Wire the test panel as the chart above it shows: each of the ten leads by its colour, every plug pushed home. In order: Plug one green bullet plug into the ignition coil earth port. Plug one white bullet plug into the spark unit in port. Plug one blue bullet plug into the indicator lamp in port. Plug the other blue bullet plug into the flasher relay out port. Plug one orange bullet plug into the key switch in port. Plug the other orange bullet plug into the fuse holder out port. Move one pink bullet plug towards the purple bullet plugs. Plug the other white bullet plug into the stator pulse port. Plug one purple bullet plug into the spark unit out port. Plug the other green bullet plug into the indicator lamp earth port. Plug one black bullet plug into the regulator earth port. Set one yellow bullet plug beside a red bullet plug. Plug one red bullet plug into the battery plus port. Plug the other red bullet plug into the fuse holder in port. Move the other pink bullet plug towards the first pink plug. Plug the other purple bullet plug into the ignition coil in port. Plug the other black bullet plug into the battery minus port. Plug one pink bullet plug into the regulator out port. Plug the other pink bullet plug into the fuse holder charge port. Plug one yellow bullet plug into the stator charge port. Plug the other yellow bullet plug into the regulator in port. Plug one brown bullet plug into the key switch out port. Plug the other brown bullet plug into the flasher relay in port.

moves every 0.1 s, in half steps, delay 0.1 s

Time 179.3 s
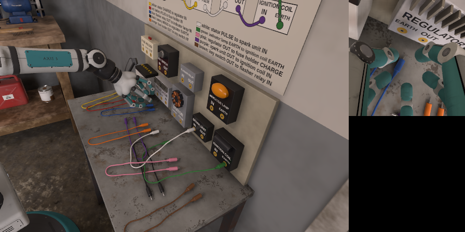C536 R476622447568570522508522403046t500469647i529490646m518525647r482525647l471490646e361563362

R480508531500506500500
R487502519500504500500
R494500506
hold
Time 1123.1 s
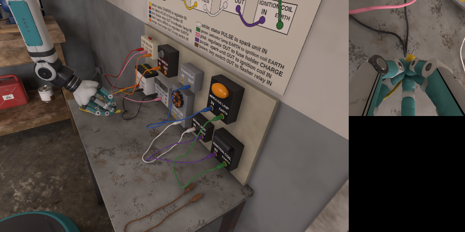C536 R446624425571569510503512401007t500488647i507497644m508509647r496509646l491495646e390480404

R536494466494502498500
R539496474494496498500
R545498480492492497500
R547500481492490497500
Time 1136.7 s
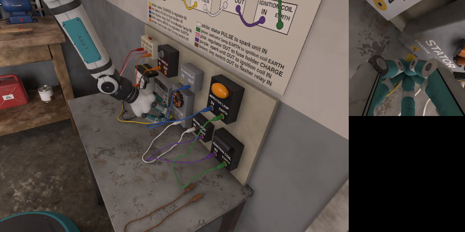C536 R497625420571567521532496405007t500488647i507497644m508509647r496509646l491495646e415491386

hold
R500498500
hold
hold
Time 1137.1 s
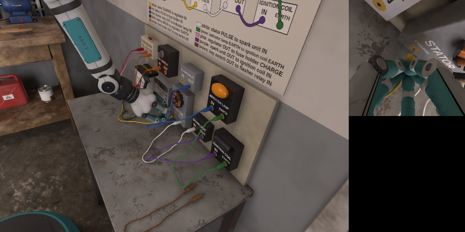C536 R497625420571567521532496405007t500488647i507497644m508509647r496509646l491495646e415491386

hold
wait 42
R502498501
R504498501
R504498501
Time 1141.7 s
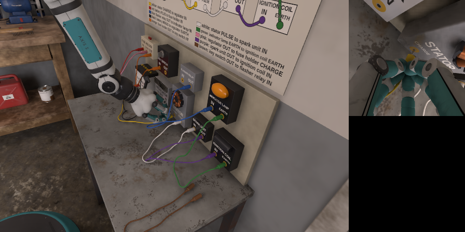C536 R497625420571567521532496405007t500488647i507497644m508509647r496509646l491495646e415491386

R504498501
R504498501
R506496502
hold
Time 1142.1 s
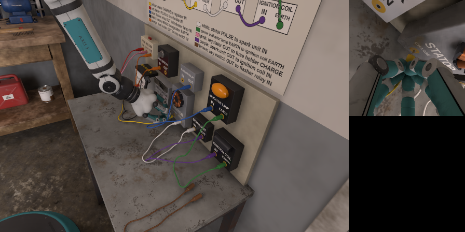C536 R498626420571567520532495405007t500488647i507497644m508509647r496509646l491495646e415491386

R506496502
hold
hold
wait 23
R500496500
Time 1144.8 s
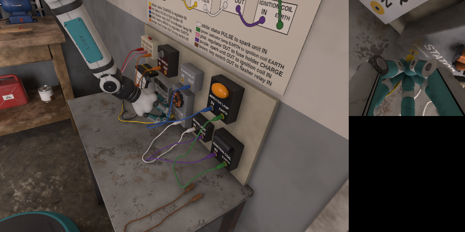C536 R498625421571567520532495405007t500488647i507497644m508509646r496509646l491495646e415491386

R498496499
R499498497t500506497i496502497m494493495r502493496l506504496
R497500497501498498500t500499499i504499500m499500498r497500499l498501499
R498500495502498494500t500495500i509498502m502505500r494504501l493500501
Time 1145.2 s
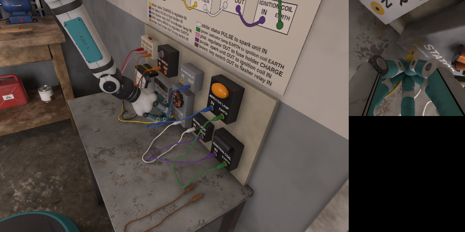C536 R498625421571567521532495405007t500487647i507497645m508509647r496509646l491495646e415491386

R499502496506498489500i509498502m502505500r494505501l493500501
R499502496509496488500r494505501l493500501
R499504496506496489500l494500501
R501502496507496488500r499501500
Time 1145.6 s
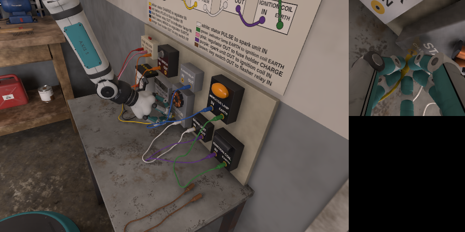C536 R498626420575561525534497406019t500483647i516495646m510514647r490514647l483494646e416493386

R503500499507496488500l499500500
R501500498505498493500l502500500
hold
hold
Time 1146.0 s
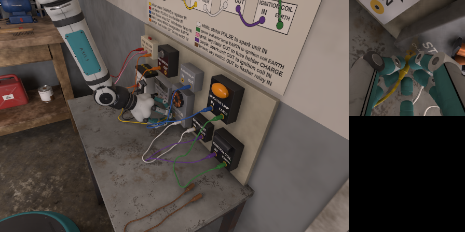C536 R499626420578555529536498407020t500483647i517495647m510514647r489515647l482494647e418496386

Rt500502500i498500500m499498500r501499500l502501500
Rt500505500i495501500m497496500r503496500l505502500
Rt500505500m497496500l506502500
Rt500505500i495502500m497495500r503496500l506502499
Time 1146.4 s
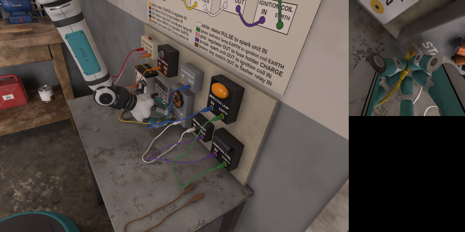C536 R499626420579555529535498407014t500486647i514495647m509512647r491513647l484495648e418496386

Rt500505500i495502500m497495500r503496500l501501499
Rt500500499i495502500m497495500r500499500l500500499
R500498500t500500499i493502500m495493501
Ri491503501m497495501r500500499
